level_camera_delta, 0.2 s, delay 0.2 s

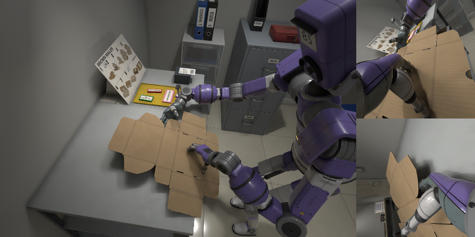R -18 722 696, -3 -14 -99, -78 62 -6, 96, tips 15 -12 123, 21 106 124, 4 106 125, -13 107 122. L 130 788 507, -29 95 8, 38 19 -91, 96, tips 15 12 123, 21 -106 124, 4 -107 125, -13 -107 122. Base. Camera 805, 3 71 70, 100 -4 0

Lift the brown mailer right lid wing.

R553482487514490548500t500500500i500500500m500500500r500500500 L495507506484498466500t500498501i500500500m500501500 B500500500
